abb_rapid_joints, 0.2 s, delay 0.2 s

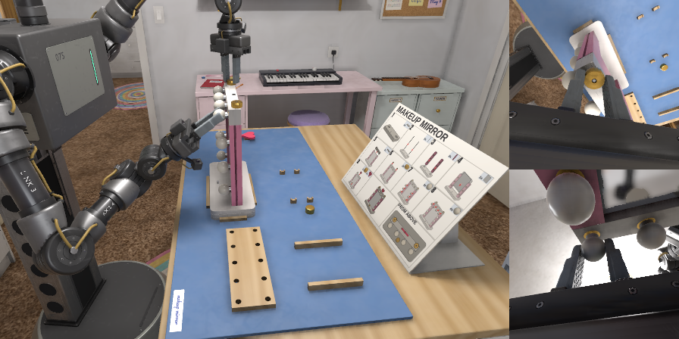R joints 22 19 -64 122 56 -2 -3, 509 -98 1096, 80 17 57, -20 98 0, 29. L joints 137 8 -130 95 -55 45 55, 512 117 1135, 0 -1 -100, 87 -49 0, 25. Torso joints 713. Base. Camera 672 -888 1386, -8 87 -48, 100 9 0
T_ROB_R: MoveAbsJ [22.0,19.2,-64.4,122.1,56.2,-2.3,-2.8], vmax, fine, tool0;
T_ROB_R: g_MoveTo 28.8;
T_ROB_L: MoveAbsJ [137.4,8.1,-129.7,94.6,-54.6,45.0,54.8], vmax, fine, tool0;
T_ROB_L: g_MoveTo 25.3;
Set_torso [712.9];
Set_base [0.0,0.0,0.0];

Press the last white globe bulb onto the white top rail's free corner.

T_ROB_R: MoveAbsJ [22.2,19.2,-64.1,121.8,56.0,-2.7,-2.6], vmax, fine, tool0;
T_ROB_R: g_MoveTo 0.0;
T_ROB_L: MoveAbsJ [137.3,8.1,-129.8,94.5,-54.6,44.9,54.7], vmax, fine, tool0;
T_ROB_L: g_MoveTo 0.3;
Set_base [-0.1,-0.1,0.0];
